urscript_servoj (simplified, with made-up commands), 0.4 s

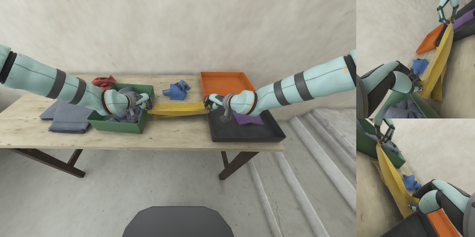R joints 125 58 -139 112 -7 -27 146, 570 -143 916, 26 16 -95, 81 50 31, 0, tips 14 34 103, 18 47 104, 4 46 104. L joints 127 56 -141 112 -6 -27 148, 570 136 917, 25 -15 -96, -81 50 -29, 0, tips 11 -33 105, 18 -44 106, 3 -42 106. Torso joints 201. Base. Head 0 40. Camera 169 0 1320, 64 0 -77, 0 -100 0
right: servoj([2.1838, 1.0142, -2.4307, 1.9577, -0.1199, -0.4635, 2.5490])
right: rq_move(255)
right: set_thumb([0.014, 0.034, 0.103])
right: set_index([0.018, 0.047, 0.104])
right: set_middle([0.004, 0.046, 0.104])
left: servoj([2.2101, 0.9755, -2.4523, 1.9533, -0.1041, -0.4651, 2.5805])
left: rq_move(255)
left: set_thumb([0.011, -0.033, 0.105])
left: set_index([0.018, -0.044, 0.106])
left: set_middle([0.003, -0.042, 0.106])
set_torso([0.201])
set_base([0.000, 0.000, 0.0000])
set_head([-0.0003, 0.6988])

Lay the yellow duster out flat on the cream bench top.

right: servoj([2.1044, 1.0640, -2.3675, 2.0855, 0.0654, -0.6188, 2.4001])
right: set_thumb([0.014, 0.040, 0.101])
right: set_index([0.018, 0.041, 0.102])
right: set_middle([0.004, 0.045, 0.103])
left: servoj([2.1422, 1.0164, -2.3987, 2.0875, 0.0859, -0.6381, 2.4465])
left: set_thumb([0.014, -0.048, 0.101])
left: set_index([0.017, -0.033, 0.102])
left: set_middle([0.004, -0.037, 0.104])
set_torso([0.199])
